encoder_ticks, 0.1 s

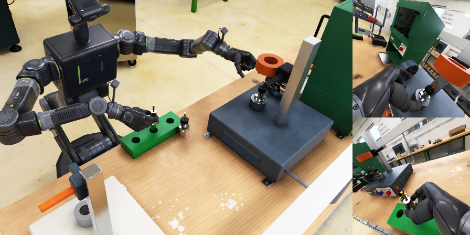R joints 101 43 -86 115 -124 34 -69, 527 30 120, -2 87 -49, 100 3 3, 7, tips 17 31 124, 16 62 125, 6 45 63, -10 43 56, -22 42 50. L joints 76 60 -32 98 31 -75 113, 653 447 224, 86 -26 -44, -30 -95 -2, 45, tips 16 -5 125, 15 -88 126, 7 -43 74, -10 -40 66, -21 -39 59. Torso joints 180. Camera 1233 -538 962, -52 51 -68, 66 75 6
3195,2538,1075,3354,632,2432,1261,7,17,31,124,16,62,125,6,45,63,-10,43,56,-22,42,50,2909,2727,1680,3163,2402,1193,3333,45,16,-5,125,15,-88,126,7,-43,74,-10,-40,66,-21,-39,59,180

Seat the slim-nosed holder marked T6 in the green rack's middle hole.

3191,2539,1076,3357,626,2432,1263,0,23,69,105,24,22,102,6,45,63,-10,44,55,-22,42,50,2909,2728,1680,3164,2402,1193,3333,45,15,-6,125,15,-89,126,7,-44,73,-10,-40,66,-21,-39,59,180
